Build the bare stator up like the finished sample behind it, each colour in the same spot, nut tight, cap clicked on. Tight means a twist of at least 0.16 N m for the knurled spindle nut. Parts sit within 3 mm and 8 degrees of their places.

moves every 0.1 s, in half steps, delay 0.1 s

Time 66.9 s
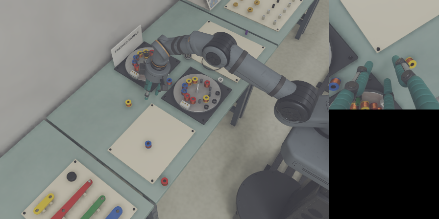C557 R478777452475597504455492411046e543681421

R410512499500532516500
R414516501500532516500
R432516500498532514500
R448516502498530514500e499586506
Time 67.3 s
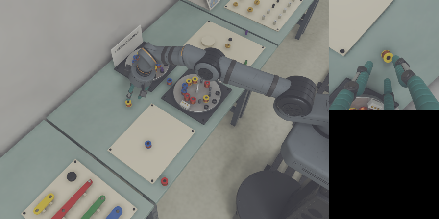C557 R460779451467594509436485425046e537697420

R466512501498524514500e499558506
R478510502499518511500e499516498
R486506501501510507500e498496497
hold
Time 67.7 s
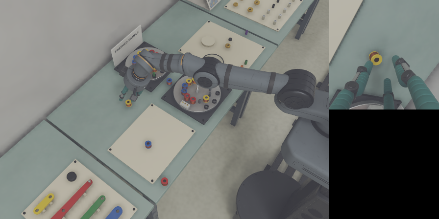C557 R454782451462592514425479437046e537708420

hold
hold
hold
hold
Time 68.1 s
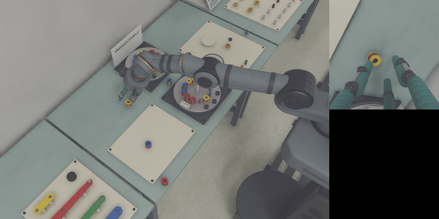C557 R453782451462591514425478437046e536708420

R502512499e500486500
R506524498
R508526497
R505526496500500503500
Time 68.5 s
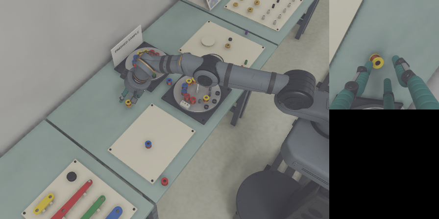C557 R454785451462591514425478437046e536705420

R503528498
R503530500500500500471
R498522501
R498510501
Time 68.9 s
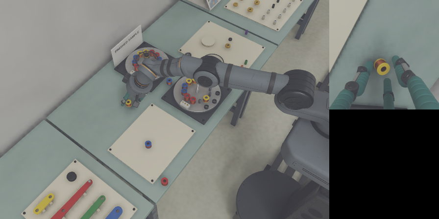C557 R454791450461591514425478437043e536706420

hold
R500500500
hold
hold
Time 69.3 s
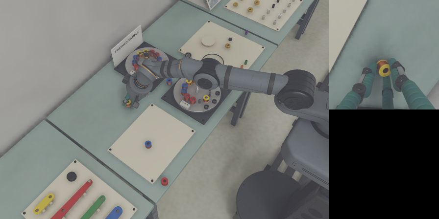C557 R454792450461591514425478437029e537709420

hold
hold
R500492500
R503482500
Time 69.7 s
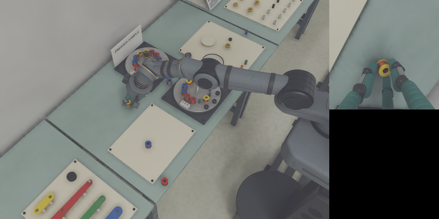C557 R454792450461591514425478437028e537709420

R517478499
R534478499e507410512
R554476498e518404519
R573476499e526402517
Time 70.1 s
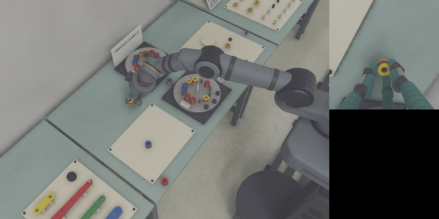C557 R459787450460590515425478437027e537695422

R587476498
R598476495
R605478494498500497500
R607480497
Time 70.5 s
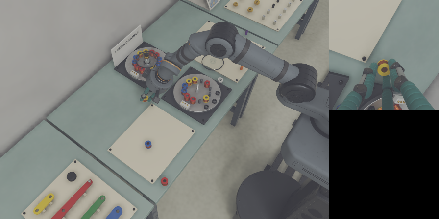C557 R478782450459590515426477437026e544674425

R607482497
R609486496
R609488496
R609490496
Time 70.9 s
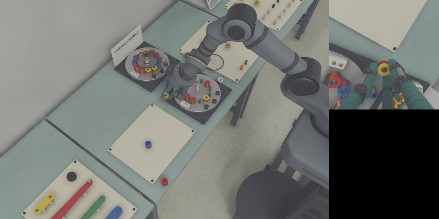C557 R502778449460590515425477438026e556660429

R608494495
R606498496
R599504496
R582510497
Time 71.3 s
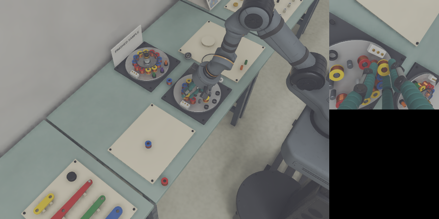C557 R525776449460590515425477438026e567653432

R560514499
R537514499
R520510500
hold
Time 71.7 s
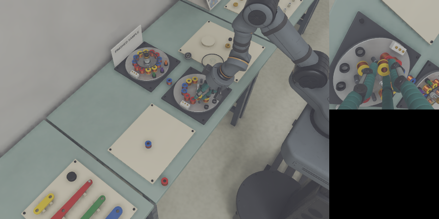C557 R536778449460591514425477438026e571653436

hold
R500504500496500488500
R497504500490500477500
R498504504491500472500e508496497
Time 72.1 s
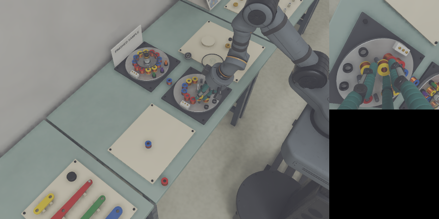C557 R537779448466593512424480438026e570653436

R501504507492500473500
R502502499489500473500
R502502499489502476500
R499510496492500486500
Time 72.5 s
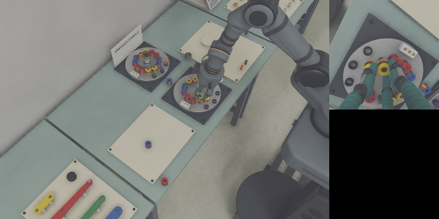C557 R537780449486599504421492439026e571654436

R500518500
R503524500
R500526500
R500520500
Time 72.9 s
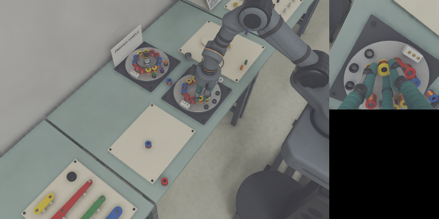C557 R537784449490600502421494439026e568657437

R500514500500500500515
R500506500500500500508
R500502500
hold
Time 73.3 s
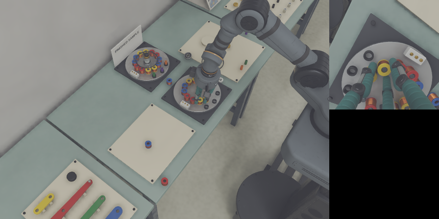C557 R537787449490600502421494439034e567660438

hold
hold
R500484500
R498470497500502500511
R482468484502506499500
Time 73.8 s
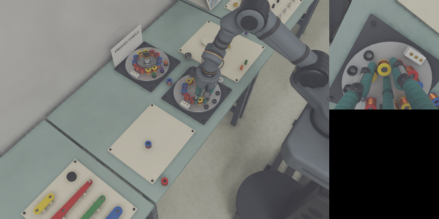C557 R537785449490600502421494439035e567659438

R464474467500510497500
R445480452498514497500
R430486440498516497500
R427494435500516497500
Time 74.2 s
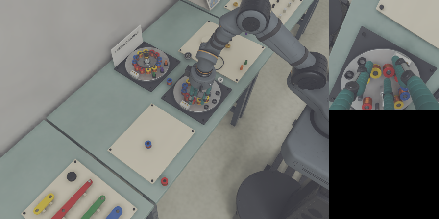C557 R530779442492600502417494445046e565656431

R425498434500516497500
R425500434499516498500
R427504435499516498500
R427506435499516498500
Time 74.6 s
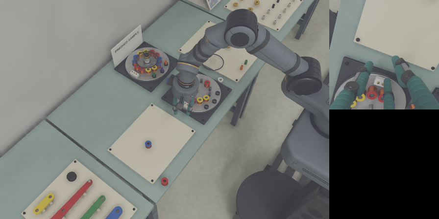C557 R513778427495600502410496456046e554659419

R425508434499516498500
R428510434499516498500
R427512435499516498500
R427512435500516500500
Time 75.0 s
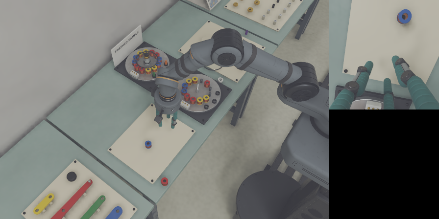C557 R497780413497600501405498468045e543668408

R429514439500516500500
R442516449500516500500
R455514462499516498500
R469510476498512501500
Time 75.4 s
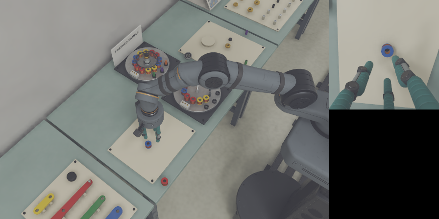C557 R483783399500600501402500480046e535681398

R483506488498508501500
R493502495
R497500500
hold
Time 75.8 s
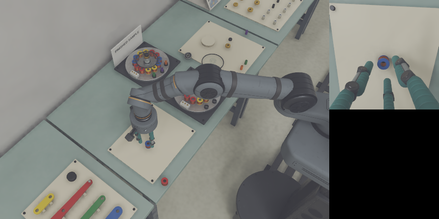C557 R479784396501600500401501487046e532688395

hold
R500508497
R502518496500502500500
R500526497
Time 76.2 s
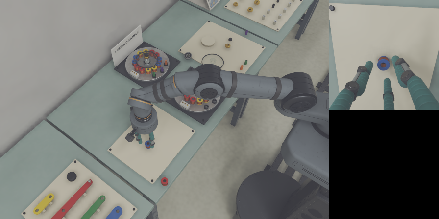C557 R479786396500600500401500487046e532688395

R499530498501500502472
R500522500
R500510500
hold
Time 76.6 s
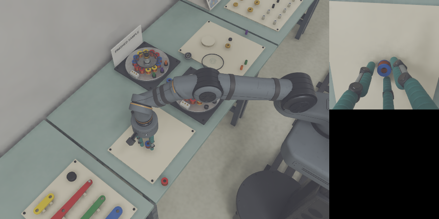C557 R479791395500600500401500487033e531691394

hold
hold
R500490500
R501480502
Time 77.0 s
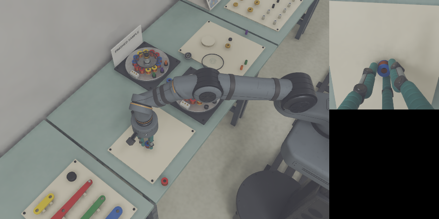C557 R478791395500600500401500487027e531691394

R514472515
R531468529499500498500
R548464549
R564462562
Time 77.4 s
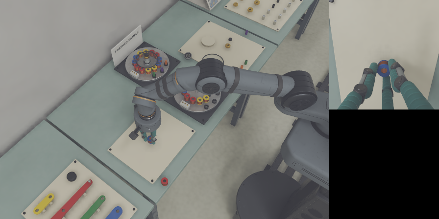C557 R483784400499600500401499487026e534684397

R571462569
R575464571
R575468571
R577470572
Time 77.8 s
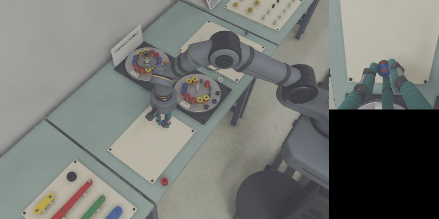C557 R498776415499600500401499487026e543668408

R575472573
R576474575
R576476575
R576480575
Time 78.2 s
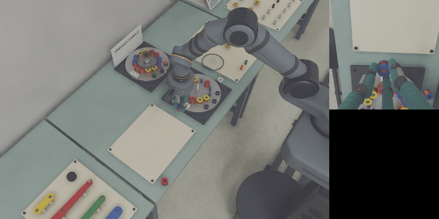C557 R515770432499600500401499487026e555657420

R576484575
R578488574
R576494575e556488555
R576502575e554494557
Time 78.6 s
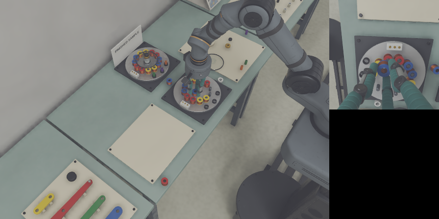C557 R532767448499600500401499487026e567650431

R575516573e543502555
R567530567e532512554
R548542549e514522545
R529548528500500500500e499526534
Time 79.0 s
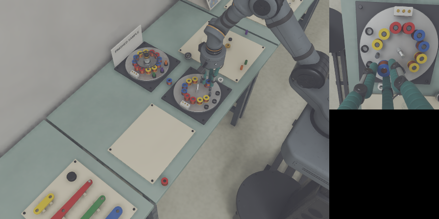C557 R547772464500600500401500488026e577651443

R514538512
R504522502
R500508500
hold
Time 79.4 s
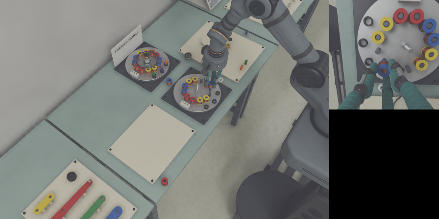C557 R550779466500600500401500487026e576656448

hold
hold
R499504498
R499512498
R497516500
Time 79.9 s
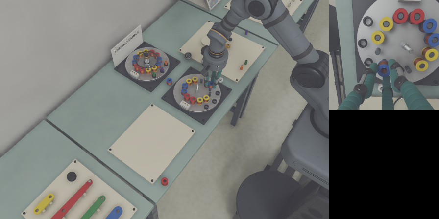C557 R550780466500600500401500487026e575656449

R498518501
R500522500
R499526498
R499522498
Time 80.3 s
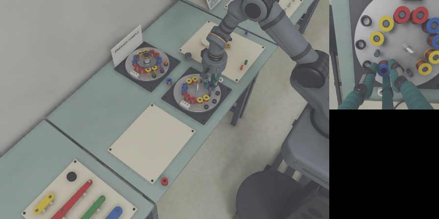C557 R550785466500600500401500487026e573659450

R499514498500500500515
R499506498500500500509
R500502500
hold
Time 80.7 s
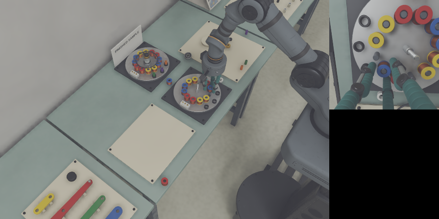C557 R550787466500600500401500487036e572661450

hold
hold
hold
R500484500
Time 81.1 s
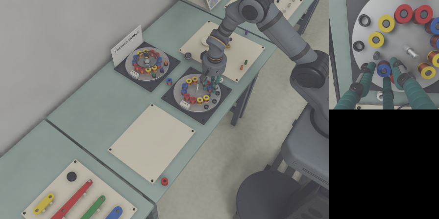C557 R550787466500600500401500487035e572661451

R499466498500500500511
R498450494500494500500
R493438485500486500500
R481426466500482500500
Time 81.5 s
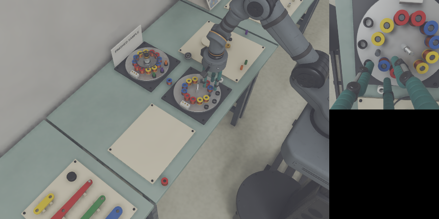C557 R549779465500600500401500484046e575657448

R473422445499480498500
R466432427499480498500
R459444418499480498500
R455456410499480498500
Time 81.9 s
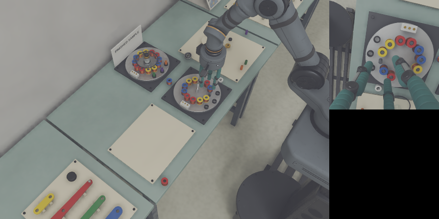C557 R543763452499600500405499470046e578646437

R455466406499478498500
R453474405500478500500
R452480403500480500500
R452486403499480498500
